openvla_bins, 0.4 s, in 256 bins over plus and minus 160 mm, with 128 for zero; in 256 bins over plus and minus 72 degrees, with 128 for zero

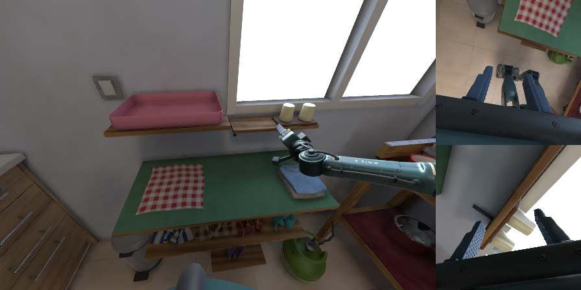R 278 -44 611, 6 -46 89, -74 -62 -27, 80. L -356 73 208, 13 65 75, 97 -24 4, 50. Base. Head -8 35. Camera 548, 0 -82 -57

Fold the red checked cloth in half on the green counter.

88 163 124 115 116 186 186 132 171 174 134 130 130 115 128 128 128 128 128
